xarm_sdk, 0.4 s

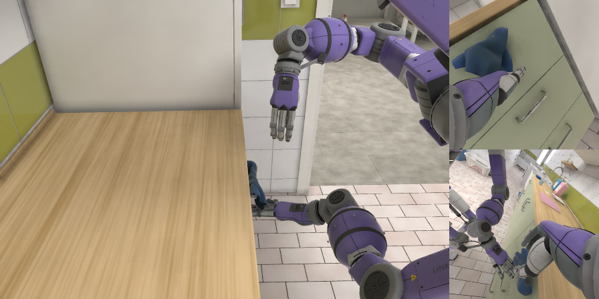R 383 -306 935, 0 0 -100, 24 97 0, 48, tips 15 15 125, 21 78 125, 4 78 126, -13 79 121. L 398 -259 636, 32 -13 -94, -87 36 -34, 28, tips 55 -104 75, 26 -141 100, 4 -153 102, -18 -145 97. Camera 538 534 1418, 0 -84 -54, -100 1 -2
right.set_servo_cartesian([383.1, -306.3, 935.2, 180.0, 0.1, 165.9])
right.set_gripper_position(424)
right.move_thumb(14.8, 15.3, 124.7)
right.move_index(21.3, 78.2, 125.1)
right.move_middle(4.0, 78.2, 125.5)
right.move_ring(-12.6, 78.8, 121.4)
left.set_servo_cartesian([397.8, -258.9, 636.3, -160.1, 0.2, -112.4])
left.set_gripper_position(251)
left.move_thumb(55.2, -103.8, 74.6)
left.move_index(26.3, -141.0, 100.2)
left.move_middle(4.5, -153.4, 102.5)
left.move_ring(-17.5, -145.4, 96.8)

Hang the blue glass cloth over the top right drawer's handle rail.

right.set_servo_cartesian([383.8, -306.5, 934.9, 180.0, 0.0, 165.9])
right.set_gripper_position(420)
right.move_thumb(14.9, 15.7, 124.5)
right.move_index(21.2, 77.4, 125.6)
right.move_middle(4.1, 77.8, 125.5)
right.move_ring(-12.9, 79.0, 121.5)
left.set_servo_cartesian([379.5, -257.0, 632.9, -161.0, -0.1, -112.0])
left.set_gripper_position(276)
left.move_thumb(55.3, -103.9, 74.5)
left.move_index(26.3, -143.0, 97.3)
left.move_middle(1.5, -160.1, 91.2)
left.move_ring(-19.5, -144.4, 97.8)
